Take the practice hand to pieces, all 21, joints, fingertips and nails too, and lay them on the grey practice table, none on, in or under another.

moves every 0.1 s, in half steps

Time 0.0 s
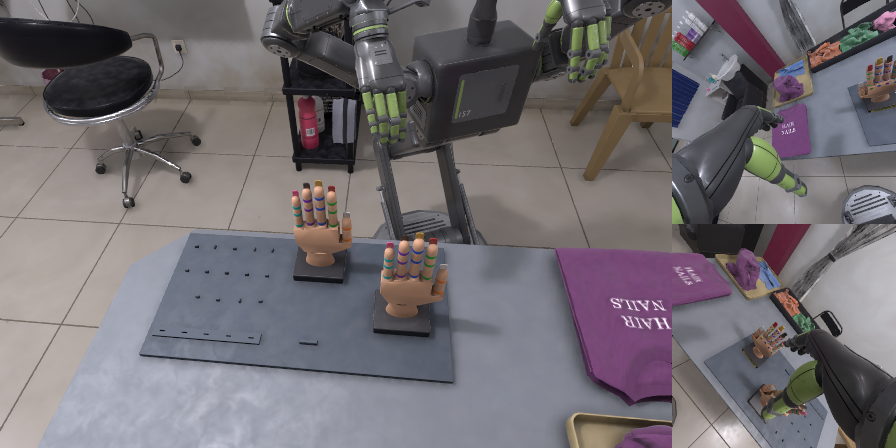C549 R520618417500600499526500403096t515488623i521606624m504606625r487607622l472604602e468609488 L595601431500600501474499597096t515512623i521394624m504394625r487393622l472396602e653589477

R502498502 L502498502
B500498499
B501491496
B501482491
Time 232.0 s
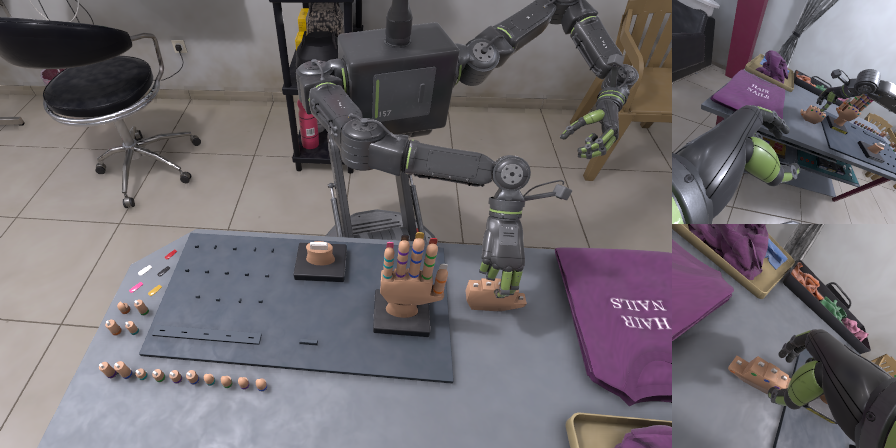C549 R577688375500600500489500401050t515514624i523579626m506579626r490540564l479539559e508641429 L642674462415545474471500596050t515486624i524421625m506420626r490460566l478461560e653631566

R476442568r500500502
R465460588
R459474595r500500501
R443484590
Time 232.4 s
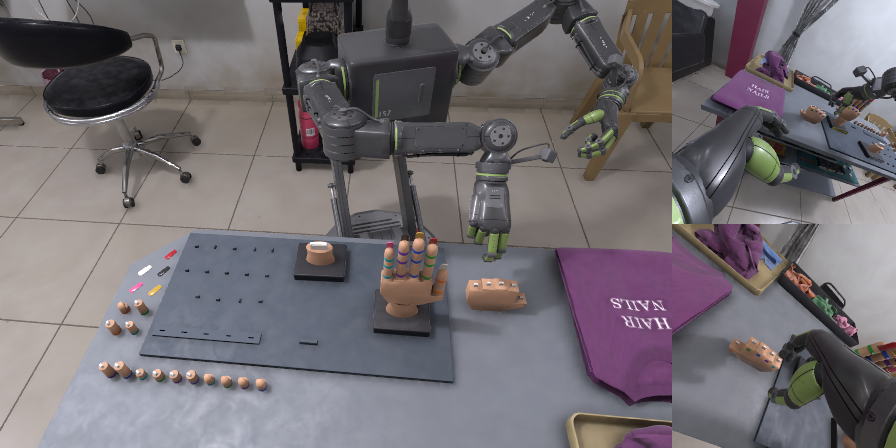C549 R571679392500600499489499401050t515514624i523579626m506579626r490540566l478539560e498635427 L642674463414545474471500596050t515486624i524421625m506420626r490460566l478461560e653631566

R429490576
R410496551
R397500527
R392502510
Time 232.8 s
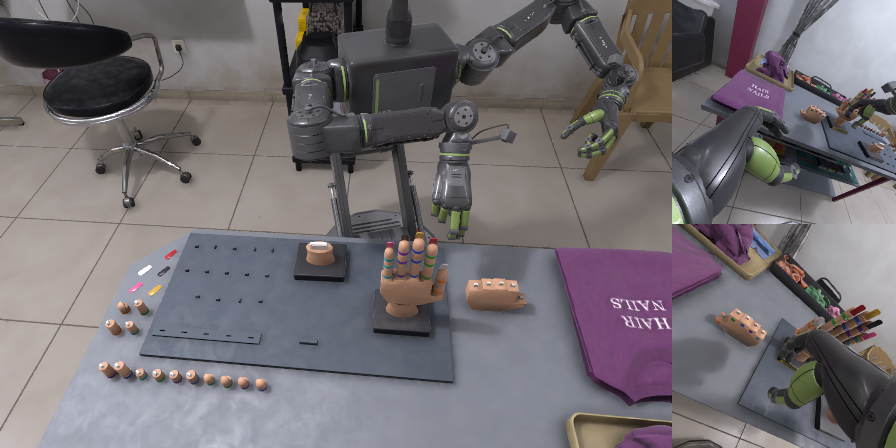C549 R554677403500600499489499401050t515514624i523579626m506579626r490540566l478539560e480633426 L642674463414545474471500596050t515486624i524421625m506420626r490460566l478461560e653631566

R391504504
R391506502
R391506502
R392504500
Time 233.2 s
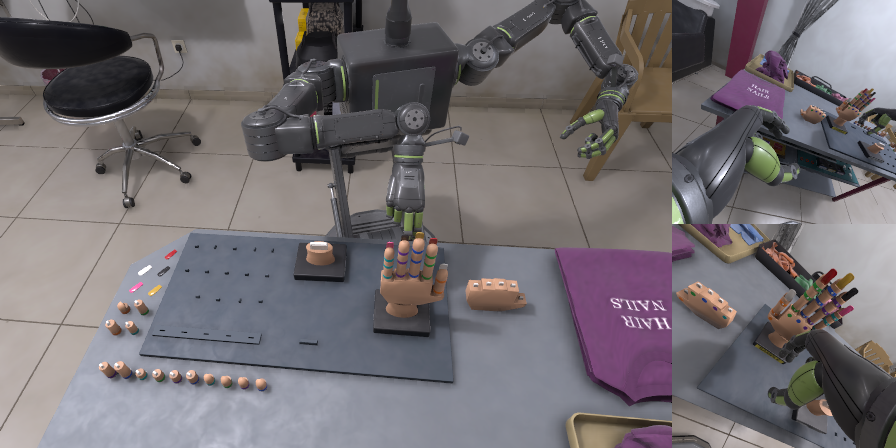C549 R531679404500600499489499401050t515514624i523579626m506579626r490540566l478539560e457635430 L642674463415545474471500596050t515486624i524421625m506420626r490460566l478461560e653631566

R392504500
R392504500
R392504502
R392504502
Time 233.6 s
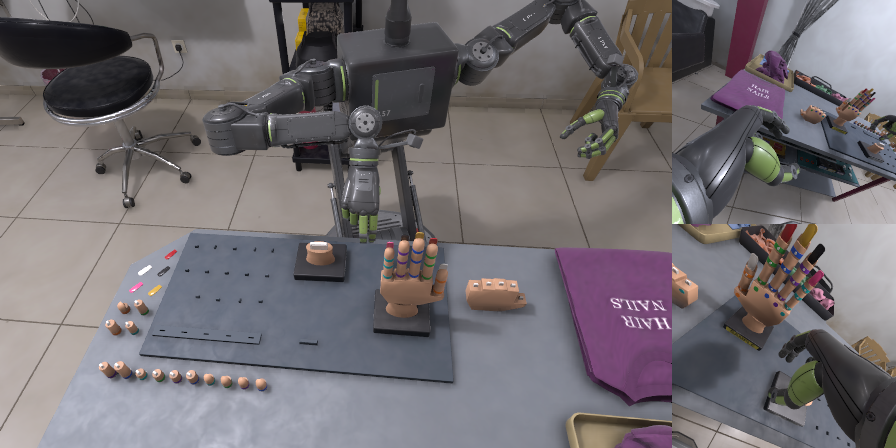C549 R508680404500600499489499401050t515514624i523579626m506579626r490540566l478539560e435638440 L641674463415545474471500596050t515486624i524421625m506420626r490460566l478461560e653631566

R394506501
R400514500502500500500
R413522500
R437528500
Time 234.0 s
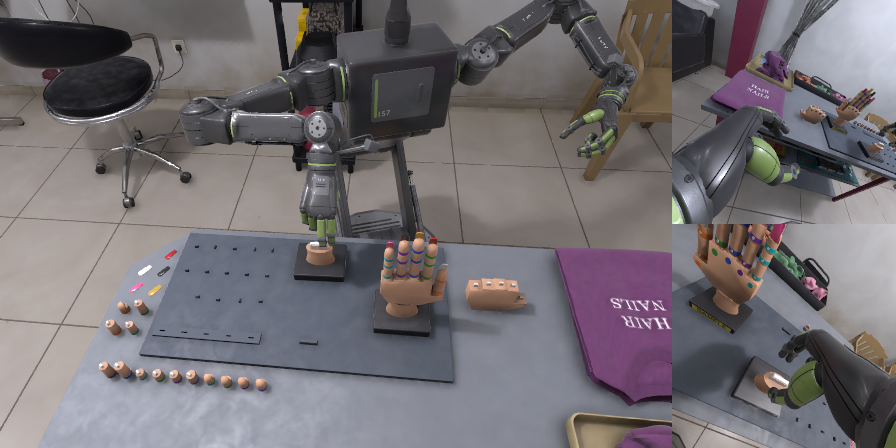C549 R487683405500600500489500401050t515514624i523579626m506579626r490540566l478539560e418644456 L641674463415545474471500596050t515486624i524421625m506420626r490460566l478461560e653631566

R465530498
R487518498
hold
hold
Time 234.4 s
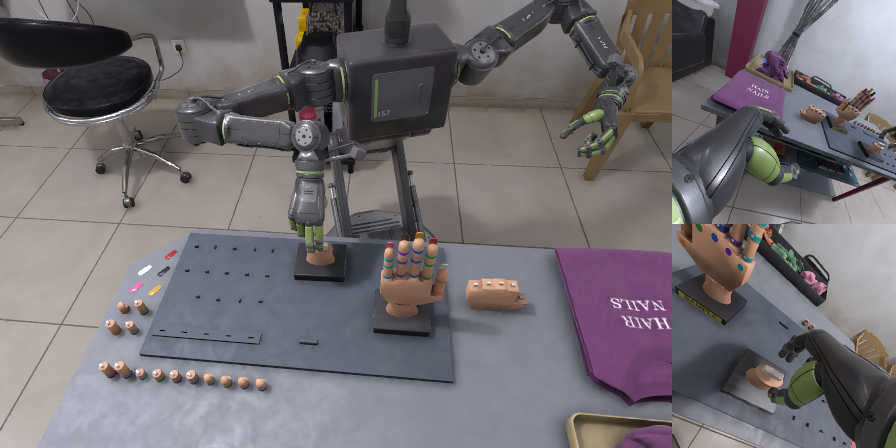C549 R482687405500600500489500401050t515514624i523579626m506579626r490540566l478539560e415646460 L641674463415545474471500596050t515486624i524421625m506420626r490460566l478461560e653631566

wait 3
R500500498
R502502498
hold
R500500498
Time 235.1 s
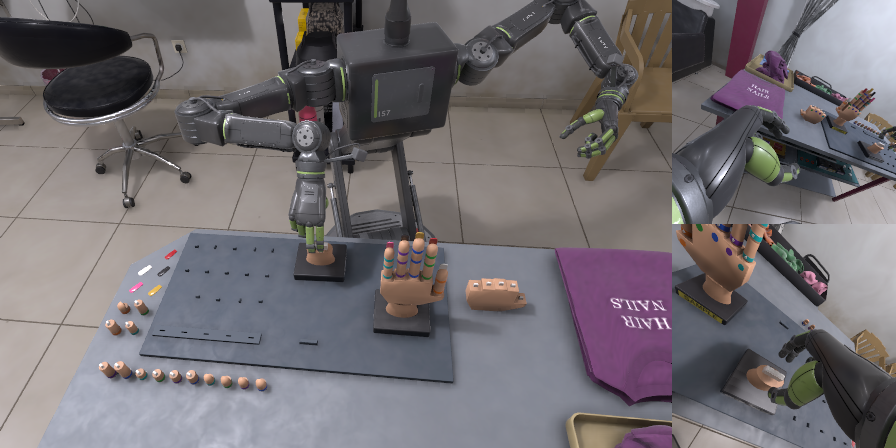C549 R482687405500600500489500401050t515514624i523579626m506579626r490540566l478539560e415646460 L641674463415545474471500596050t515486624i524421625m506420626r490460566l478461560e653631566

hold
hold
R500534500t500512500i500488500m500488500
R502566502
R502568502t500512500i500487500m500487500
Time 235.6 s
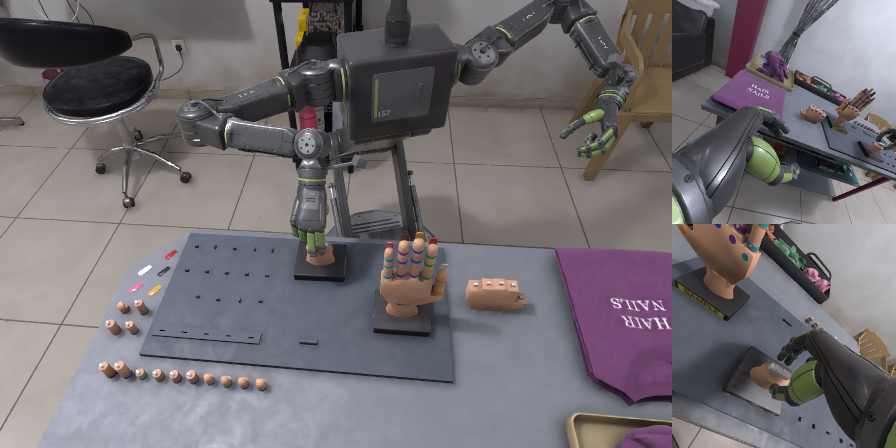C549 R483694405500600500489500401033t515522625i523570626m506570626r490540566l478539560e415648460 L641674463415545474471500596050t515486624i524421625m506420626r490460566l478461560e653631566

R500548500t500510500
R498526500t500505499i500496499m500496498l501500499
R498510502t501517495i499492497m500491496r500501498l501500497
Rt503528489i498486495m499486493r500500497
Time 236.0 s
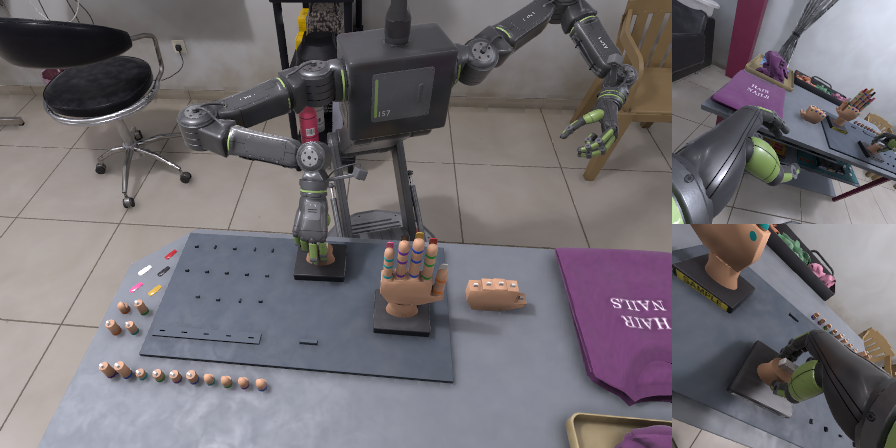C549 R483700405500600500489500401027t515526625i524567626m506568626r490540565l479539559e415650460 L641674463415545474471500596050t515486624i524421625m506420626r490460566l478461560e653631566

Rt503530488i498485495m499484493r500500497l501500497
Rt503531488i498482494m499482493r500500497l501500497
Rr500500497
Rr500500497l500500498
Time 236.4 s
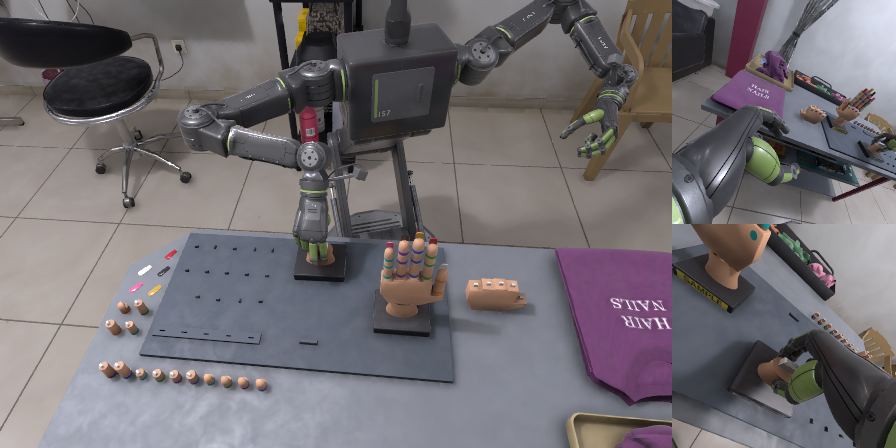C549 R483701405500600500489500401025t515527624i525566625m506568625r490540561l480539555e415650460 L641674463415545474471500596050t515486624i524421625m506420626r490460566l478461560e653631566

Rr500500497l500500498
hold
Rr500501497l500501498
hold
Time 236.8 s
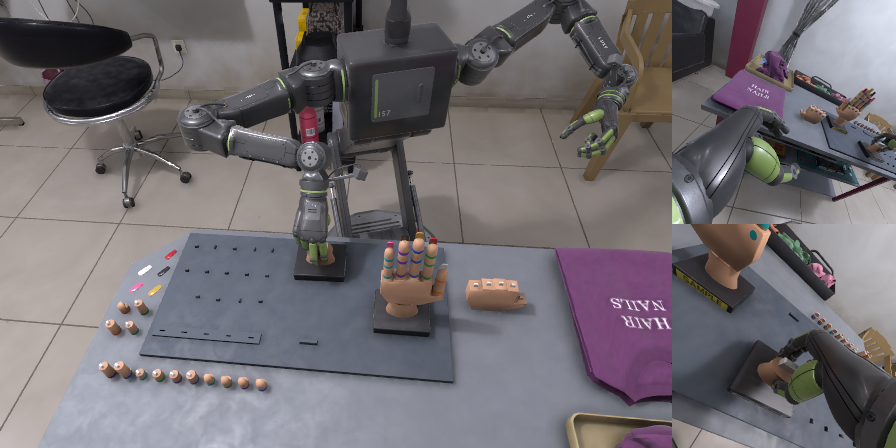C549 R483701405500600500489500401025t515527624i525566625m506567625r491541558l479540552e415650460 L641674463415545474471500596050t515486624i524421625m506420626r490460566l478461560e653631566

hold
R498494500r499501499l500501499
R498490500
R498486500
R498480500t503531488r500502499l500501499
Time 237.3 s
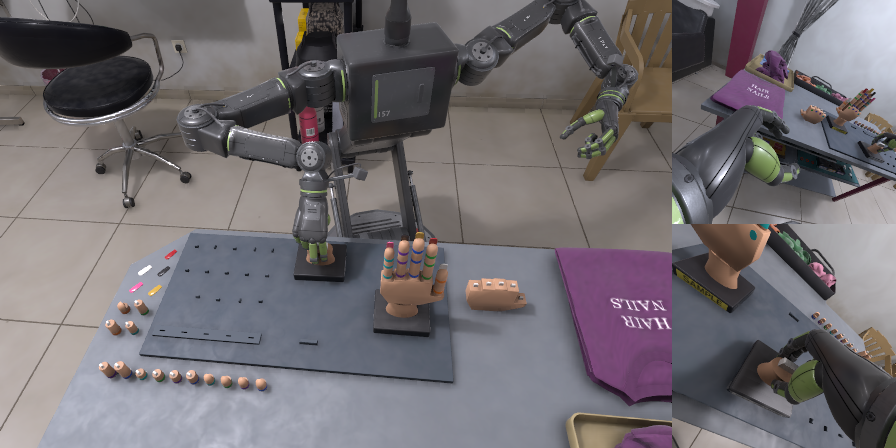C549 R483700405500600501489501401025t516527624i525566625m506568626r490542556l478541551e415650460 L641674462415545474471500596050t515486624i524421625m506420626r490460566l478461560e653631566

R498472500
R500464500
R502460500
R502464500
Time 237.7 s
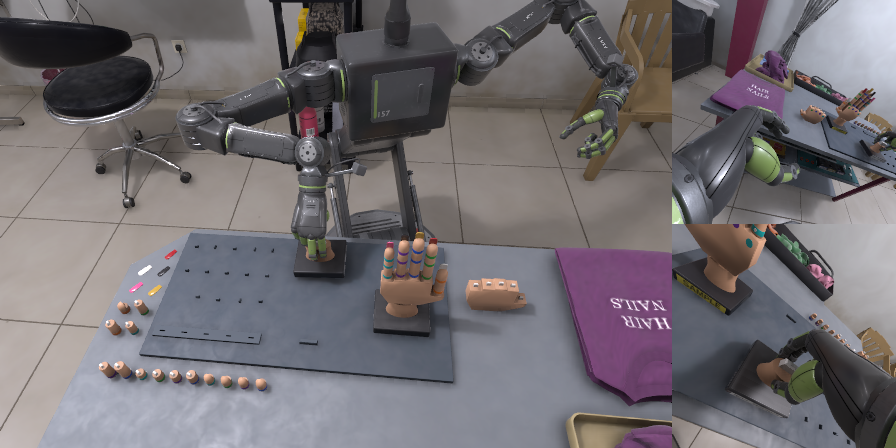C549 R482697405500600501489501401025t515526624i525566625m506567626r490543556l478542550e415649460 L641674462415545474471500596050t515486624i524421625m506420626r490460566l478461560e653631566

R502474500
hold
R500478500
hold
